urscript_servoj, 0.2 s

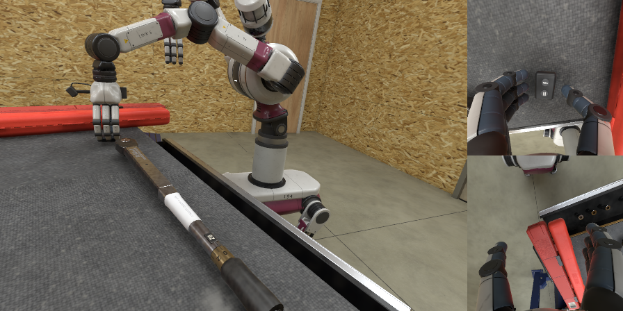R joints 166 2 58 82 151 82 148, 514 35 427, 0 0 -100, 0 100 0, 126, tips 0 -75 145, 23 74 147, 0 74 147, -23 74 147. L joints 138 -14 -35 64 40 -68 65, 720 286 215, 0 0 -100, 0 -100 0, 55, tips 0 37 145, 23 -36 146, 0 -35 146, -23 -35 146. Torso joints 114. Camera 625 1115 447, -32 -88 -34, -95 31 8
servoj([2.8943, 0.0342, 1.0190, 1.4375, 2.6375, 1.4225, 2.5809]) # right
rq_move(0) # right
set_thumb([0.000, -0.075, 0.145]) # right
set_index([0.023, 0.074, 0.147]) # right
set_middle([0.000, 0.074, 0.147]) # right
set_ring([-0.023, 0.074, 0.147]) # right
servoj([2.4159, -0.2458, -0.6076, 1.1253, 0.6972, -1.1837, 1.1270]) # left
rq_move(144) # left
set_thumb([0.000, 0.037, 0.145]) # left
set_index([0.023, -0.036, 0.146]) # left
set_middle([0.000, -0.035, 0.146]) # left
set_ring([-0.023, -0.035, 0.146]) # left
set_torso([0.114])

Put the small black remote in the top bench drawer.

servoj([2.4143, -0.2459, -0.6068, 1.1265, 0.6978, -1.1807, 1.1264]) # left
rq_move(142) # left
set_thumb([0.000, 0.038, 0.145]) # left
set_index([0.023, -0.035, 0.146]) # left
